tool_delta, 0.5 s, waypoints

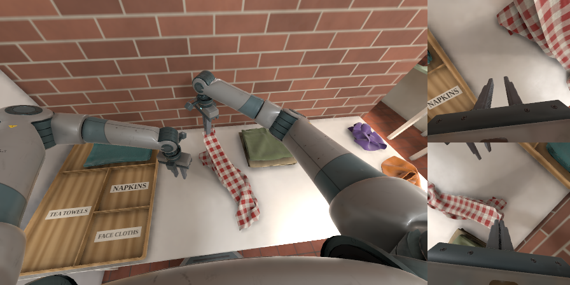R -30 567 535, 2 100 -2, -57 3 82, 3. L -156 663 341, 0 100 0, 97 0 -23, 31. Base. Head -7 51. Camera 1575, 0 78 63, 100 0 0

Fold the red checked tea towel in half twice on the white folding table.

R551485420491500535499 L499500499500500500501 B501500500
